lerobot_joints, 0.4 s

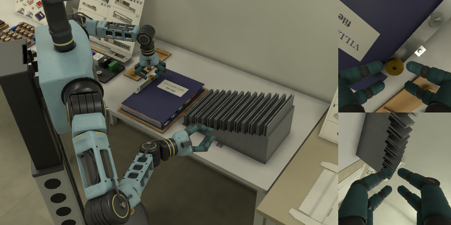R joints -9 64 -44 133 -60 -45 62, 442 -181 170, 96 23 -14, -5 65 76, 9, tips 19 -13 131, 19 13 131, -19 13 131, -19 -13 131. L joints -5 64 -14 115 58 -85 15, 366 356 47, 0 -1 -100, -97 23 0, 32, tips 19 24 109, 19 -24 109, -19 -24 109, -19 24 109. Torso joints 750. Base. Camera 105 -1153 1211, 16 72 -67, 96 -27 -7
{"right_j1.pos": -9.5, "right_j2.pos": 63.6, "right_j3.pos": -43.8, "right_j4.pos": 132.6, "right_j5.pos": -60.1, "right_j6.pos": -45.0, "right_j7.pos": 62.1, "right_grip.pos": 8, "right_thumb_x.pos": 18.5, "right_thumb_y.pos": -12.6, "right_thumb_z.pos": 130.9, "right_index_x.pos": 18.6, "right_index_y.pos": 12.8, "right_index_z.pos": 130.8, "right_middle_x.pos": -18.6, "right_middle_y.pos": 13.0, "right_middle_z.pos": 130.8, "right_ring_x.pos": -18.6, "right_ring_y.pos": -12.9, "right_ring_z.pos": 131.1, "left_j1.pos": -4.8, "left_j2.pos": 63.6, "left_j3.pos": -13.9, "left_j4.pos": 114.8, "left_j5.pos": 58.3, "left_j6.pos": -85.0, "left_j7.pos": 15.0, "left_grip.pos": 29, "left_thumb_x.pos": 18.6, "left_thumb_y.pos": 24.3, "left_thumb_z.pos": 109.4, "left_index_x.pos": 18.6, "left_index_y.pos": -23.9, "left_index_z.pos": 108.7, "left_middle_x.pos": -18.6, "left_middle_y.pos": -23.7, "left_middle_z.pos": 109.0, "left_ring_x.pos": -18.6, "left_ring_y.pos": 23.9, "left_ring_z.pos": 108.7, "t1.pos": 749.7, "forward.pos": 0.0, "left.pos": 0.0, "turn_left.pos": 0.0}

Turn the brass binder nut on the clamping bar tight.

{"right_j1.pos": -9.5, "right_j2.pos": 63.6, "right_j3.pos": -43.8, "right_j4.pos": 132.6, "right_j5.pos": -60.1, "right_j6.pos": -45.0, "right_j7.pos": 62.1, "right_grip.pos": 8, "right_thumb_x.pos": 18.5, "right_thumb_y.pos": -12.1, "right_thumb_z.pos": 130.5, "right_index_x.pos": 18.6, "right_index_y.pos": 12.2, "right_index_z.pos": 130.8, "right_middle_x.pos": -18.6, "right_middle_y.pos": 13.1, "right_middle_z.pos": 130.8, "right_ring_x.pos": -18.6, "right_ring_y.pos": -12.3, "right_ring_z.pos": 130.7, "left_j1.pos": -13.4, "left_j2.pos": 54.6, "left_j3.pos": -3.1, "left_j4.pos": 118.8, "left_j5.pos": 51.3, "left_j6.pos": -91.6, "left_j7.pos": 74.2, "left_grip.pos": 29, "left_thumb_x.pos": 18.6, "left_thumb_y.pos": 24.2, "left_thumb_z.pos": 109.3, "left_index_x.pos": 18.6, "left_index_y.pos": -24.0, "left_index_z.pos": 108.6, "left_middle_x.pos": -18.6, "left_middle_y.pos": -23.9, "left_middle_z.pos": 109.1, "left_ring_x.pos": -18.6, "left_ring_y.pos": 24.1, "left_ring_z.pos": 108.8, "t1.pos": 749.7, "forward.pos": 0.1, "left.pos": 0.1, "turn_left.pos": 0.0}
